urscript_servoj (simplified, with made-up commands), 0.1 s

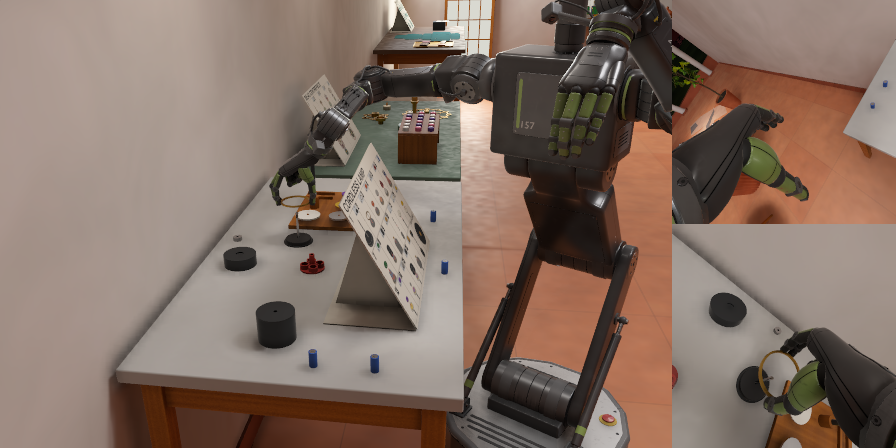R joints -25 82 14 114 42 -80 86, 381 -531 119, -2 -1 -100, 50 -86 -1, 71, tips 15 4 124, 23 89 125, 6 91 125, -10 42 56, -22 42 51. L joints 87 30 -36 89 51 -115 33, 550 215 436, 0 0 -100, -100 0 0, 96, tips 15 12 123, 21 -106 124, 4 -106 125, -13 -107 122, -28 -104 102. Torso joints 423. Base. Camera 1483 538 708, -70 -59 -40, -64 77 -3
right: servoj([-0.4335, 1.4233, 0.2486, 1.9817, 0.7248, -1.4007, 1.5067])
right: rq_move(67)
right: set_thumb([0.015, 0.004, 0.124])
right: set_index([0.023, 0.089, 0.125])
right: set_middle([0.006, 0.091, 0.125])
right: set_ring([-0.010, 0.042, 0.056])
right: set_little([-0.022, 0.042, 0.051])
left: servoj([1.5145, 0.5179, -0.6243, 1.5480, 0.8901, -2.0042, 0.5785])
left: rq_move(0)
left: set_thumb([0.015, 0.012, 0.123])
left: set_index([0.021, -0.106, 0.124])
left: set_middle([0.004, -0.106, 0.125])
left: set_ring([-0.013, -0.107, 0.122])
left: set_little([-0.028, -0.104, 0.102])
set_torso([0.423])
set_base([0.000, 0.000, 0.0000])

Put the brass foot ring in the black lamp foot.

right: servoj([-0.4466, 1.4601, 0.1988, 1.9703, 0.7269, -1.3433, 1.5611])
right: rq_move(106)
right: set_thumb([0.016, 0.013, 0.124])
right: set_index([0.023, 0.084, 0.125])
right: set_middle([0.006, 0.087, 0.124])
right: set_ring([-0.011, 0.042, 0.056])
right: set_little([-0.021, 0.041, 0.051])
left: servoj([1.5149, 0.5183, -0.6233, 1.5487, 0.8911, -2.0053, 0.5789])
set_base([0.000, 0.000, 0.0003])
